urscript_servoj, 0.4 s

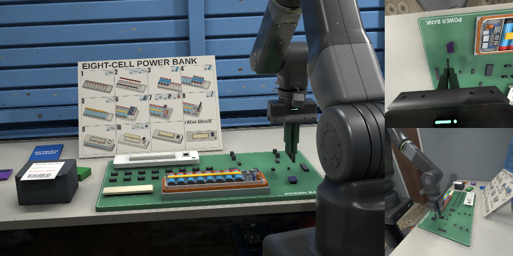R joints 5 40 96 0 42 9, 511 -105 80, 3 -1 -100, 23 97 0, 4. Torso joints 474. Camera -613 470 476, 93 -27 -26, -29 -96 -4
servoj([0.0846, 0.6916, 1.6835, -0.0070, 0.7305, 0.1495])
rq_move(246)
set_torso([0.474])

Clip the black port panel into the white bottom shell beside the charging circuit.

servoj([-0.1019, 0.6037, 1.8772, -0.0472, 0.5767, 0.3692])
rq_move(255)
